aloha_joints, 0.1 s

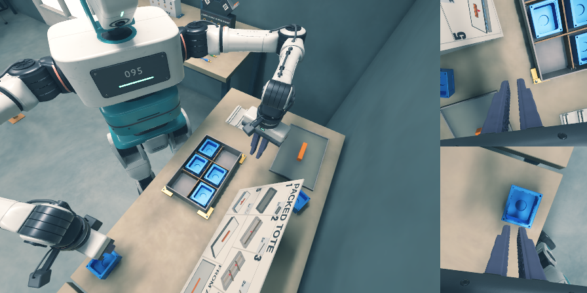R joints 97 51 -101 101 -87 84 -79, 469 -254 964, 0 0 -100, -78 -63 0, 13. L joints 99 58 -91 109 97 -94 -16, 431 272 1029, 0 0 -100, -92 -39 0, 13. Torso joints 409. Base. Camera 694 -44 1629, -47 30 -83, 48 87 4
[1.726, 1.014, -1.586, 1.906, 1.689, -1.649, -0.274, 0.10, 1.689, 0.887, -1.759, 1.762, -1.512, 1.459, -1.386, 0.10, 0.409, 0.000, 0.000, 0.000]

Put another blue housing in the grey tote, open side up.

[1.726, 1.014, -1.586, 1.906, 1.689, -1.650, -0.275, 0.10, 1.678, 0.909, -1.762, 1.694, -1.520, 1.461, -1.362, 0.10, 0.409, 0.000, 0.000, 0.000]
